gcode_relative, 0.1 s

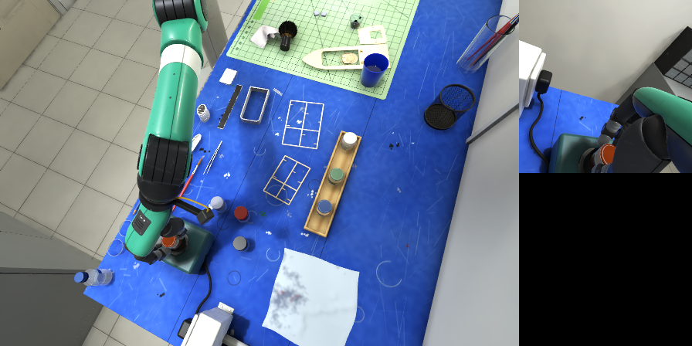R 733 -302 878, 0 0 -100, 34 -94 0, 27, tips 22 33 153, 31 79 154, 5 82 155. Camera 903 -72 1513, -36 3 -93, 36 93 -11

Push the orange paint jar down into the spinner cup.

G91 G1 X0.0 Y0.0 Z0.0 A0.0 B0.0 C0.0 S30.0
M100 (thumb) 0.1 -1.9 0.0
M100 (index) 0.2 1.7 -0.1
